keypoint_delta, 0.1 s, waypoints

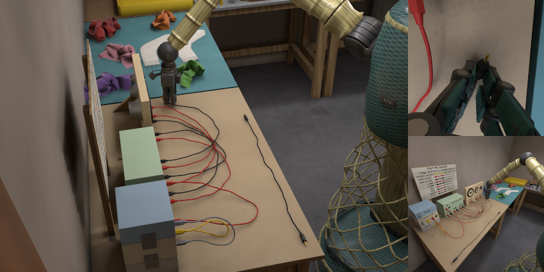R -185 1161 1859, -3 100 2, 15 -1 99, 13. Base. Camera 1193, -2 59 81, 100 3 0

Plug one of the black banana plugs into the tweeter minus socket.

R495506502504500507503500494 B500500500
